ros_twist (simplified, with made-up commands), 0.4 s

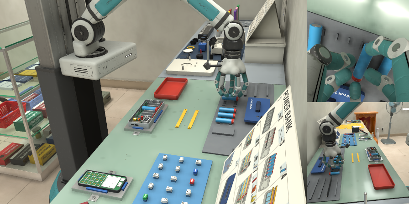R 665 107 810, 1 -9 -100, 45 89 -7, 32, tips 0 -19 143, 32 -15 147, 10 14 142, -24 26 147, -16 -5 142. Base. Camera 972 -1015 1343, -46 77 -44, 87 48 -7

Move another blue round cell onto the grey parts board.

twist: {linear: {x: 0.002, y: -0.002, z: -0.013}, angular: {x: 0.00, y: 0.00, z: 0.00}}
gripper: {position: 0.017}
thumb: {thumb_x: 0.000, thumb_y: 0.000, thumb_z: 0.000}
index: {index_x: 0.000, index_y: 0.000, index_z: 0.000}
middle: {middle_x: 0.000, middle_y: 0.000, middle_z: 0.000}
ring: {ring_x: 0.000, ring_y: 0.000, ring_z: 0.000}
little: {little_x: 0.000, little_y: 0.000, little_z: 0.000}
cmd_vel: {linear: {x: 0.000, y: 0.000}, angular: {z: 0.000}}
